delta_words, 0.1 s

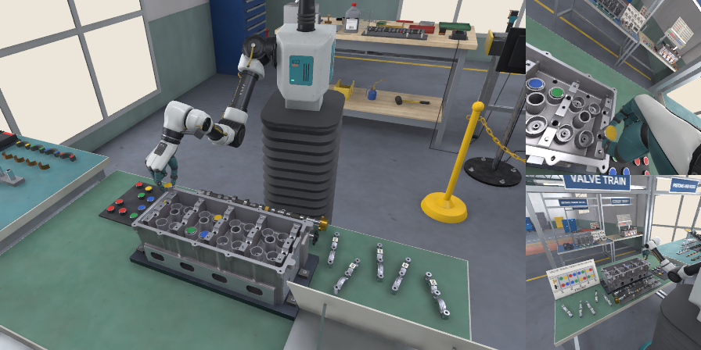R -314 652 903, 0 100 0, -60 0 -80, 13, tips 15 27 124, 15 64 125, 7 45 63, -11 42 56, -22 42 51. Base. Camera 853, -1 57 82, 100 3 0

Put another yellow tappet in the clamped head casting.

R right 15 down 3 near 51 tipnear 1 ccw 5 close 13t502518494i503481494m500499501r500500500l501499501 B500500500
